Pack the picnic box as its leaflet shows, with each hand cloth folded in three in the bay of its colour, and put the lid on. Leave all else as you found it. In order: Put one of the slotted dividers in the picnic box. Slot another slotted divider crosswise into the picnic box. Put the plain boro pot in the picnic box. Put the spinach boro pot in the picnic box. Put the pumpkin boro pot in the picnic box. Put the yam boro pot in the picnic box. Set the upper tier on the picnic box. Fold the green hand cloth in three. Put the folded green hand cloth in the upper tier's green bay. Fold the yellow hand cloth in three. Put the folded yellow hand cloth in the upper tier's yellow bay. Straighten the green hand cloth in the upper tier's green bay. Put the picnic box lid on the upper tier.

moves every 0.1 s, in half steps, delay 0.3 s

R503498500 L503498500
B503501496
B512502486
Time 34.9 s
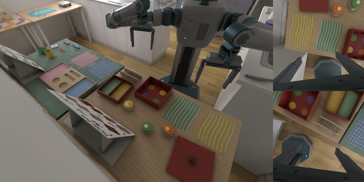C548 R507625470500600500405500532128e454595523 L593626373500600500405500532128e674580389

B524504473
B535505462
B544506452
L501500501 B550506446
B551506443
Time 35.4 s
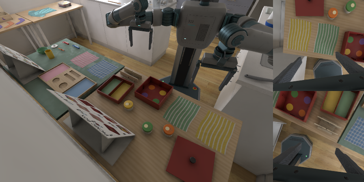C548 R503624470500600500407500538128e453595525 L583625369500600500407500537128e667580382

B550506444
B546506448
B539505456
B529504467
B518503480
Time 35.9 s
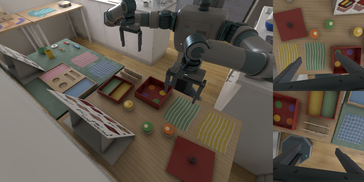C548 R486625469500600500417500555128e448595533 L544626354500600500417500555128e630580352

hold
hold
R505496503
hold
hold
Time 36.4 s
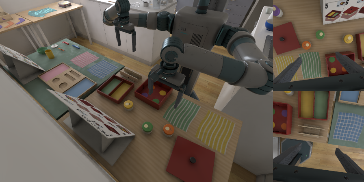C548 R480625470500600500422500562128e447595539 L528626350500600500421500562128e609579338

hold
hold
hold
hold
R503486499e499490497 L503488499e497490501
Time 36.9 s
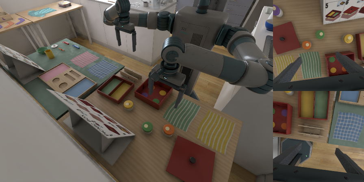C548 R480625470500600500422500562128e447595538 L528626351500600500421500562128e609580339

R503470499e499474497 L503472499e497474501
R503452499e499458495 L502452501e496456502
R503442502e498454492 L503440502e495452501
R503440502e498452492 L503440502e495450501
R503440499e499448495 L503440499e495448501
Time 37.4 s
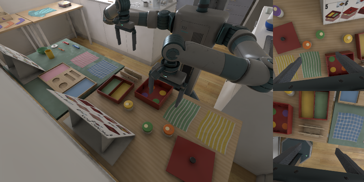C548 R480621470500600500422500562128e447593538 L528623350500600500421500562128e609578339

R503446499e499448497 L503446499e497448501
R503448499e499450497 L502448501e497450501
R504448500e499450497 L503450502e497450501
R504454500e500454500 L503456502e497456501
R503470502e501466503 L504470500e498468499
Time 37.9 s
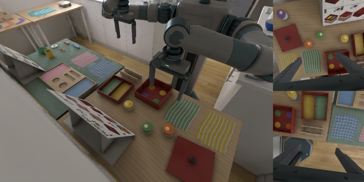C548 R480609471500600500422500562128e447582538 L528610350500600500421500562128e609566339

R502486501
L503496499
hold
hold
hold
